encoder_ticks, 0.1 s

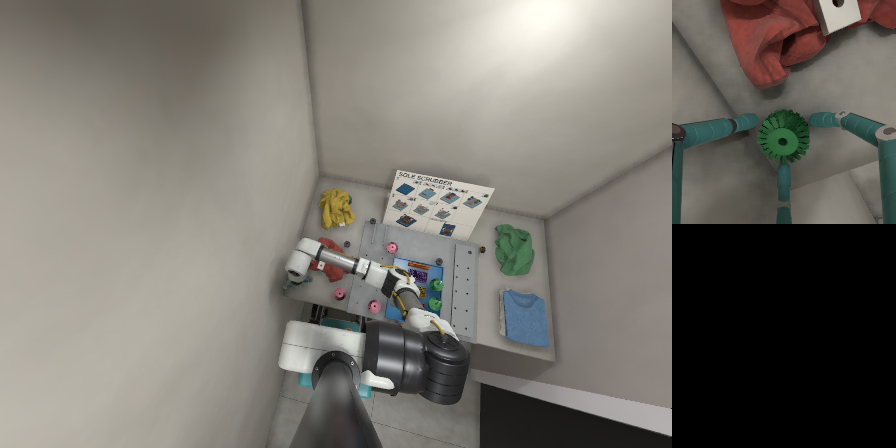R joints 34 0 -80 86 -145 83 53, 264 230 803, 1 15 -99, -90 -44 -7, 63, tips 0 -38 200, 33 18 200, -33 19 200. Torso joints 529. Base. Camera 33 7 2031, 40 7 -92, 16 -99 0
2435,2052,1140,3027,393,2997,2649,63,0,-38,200,33,18,200,-33,19,200,529,0,0,2048

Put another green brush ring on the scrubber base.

2433,2051,1139,3022,392,2991,2648,62,0,-38,200,32,18,200,-33,19,200,529,0,0,2048
